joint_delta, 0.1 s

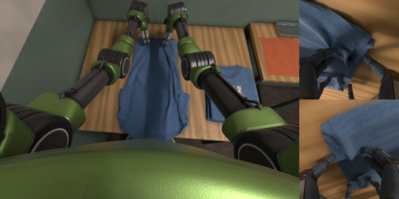R joints -12 52 38 -8 -57 -150, 777 -54 31, -10 17 -98, -97 20 14, 62, tips 0 -40 145, 12 39 147, -12 39 147. L joints -11 50 41 -6 -59 -154, 776 76 32, -10 -17 -98, 97 18 -13, 62, tips 0 40 146, 12 -39 147, -12 -39 147. Torso joints 557. Base. Camera 91 4 736, 34 3 -94, 7 -100 0

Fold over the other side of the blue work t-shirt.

R501498510501492498501t500499500i500500500m500500500 L500498509500492499501t500500500i500500500m500500500 B500500500
